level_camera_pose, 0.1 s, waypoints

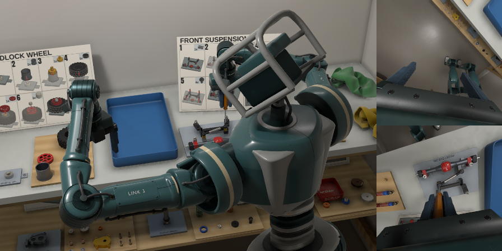R 99 1059 1620, 0 100 -1, -99 0 -15, 20. L -283 905 1138, 0 100 0, 79 0 62, 110. Base. Camera 1213, -2 58 81, 100 3 0
R525765655500600499401500485020 L429726535500600500579500562110 B500500500

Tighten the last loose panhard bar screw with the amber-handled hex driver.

R524765655500600500429500570016
